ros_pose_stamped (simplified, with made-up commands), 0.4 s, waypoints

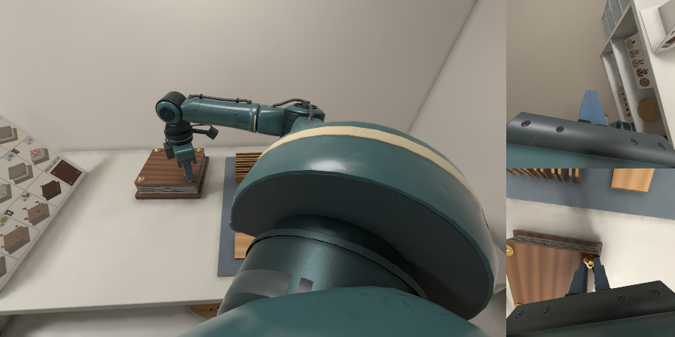R 450 -439 85, 0 0 -100, -75 66 0, 12. L 428 251 202, 37 -1 -93, -1 -100 0, 0. Base. Head -64 40. Camera 66 -77 522, 33 -69 -64, -90 -43 0
right_pose: {position: {x: 0.4503, y: -0.4394, z: 0.0852}, orientation: {x: -0.410, y: 0.912, z: 0.000, w: 0.001}}
right_gripper: {position: 0.0125}
left_pose: {position: {x: 0.4285, y: 0.2511, z: 0.2024}, orientation: {x: 0.982, y: -0.002, z: 0.190, w: 0.003}}
left_gripper: {position: 0.0000}
base: {forward: 0.0000, left: 0.0000, turn_left: 0.000}
head: {pan: -1.122, tilt: 0.699}

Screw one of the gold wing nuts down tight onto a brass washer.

right_pose: {position: {x: 0.4497, y: -0.4399, z: 0.0850}, orientation: {x: -0.409, y: 0.913, z: 0.000, w: -0.001}}
right_gripper: {position: 0.0415}
left_pose: {position: {x: 0.4284, y: 0.2510, z: 0.2026}, orientation: {x: 0.982, y: -0.002, z: 0.191, w: 0.003}}
base: {forward: 0.0002, left: 0.0001, turn_left: 0.000}
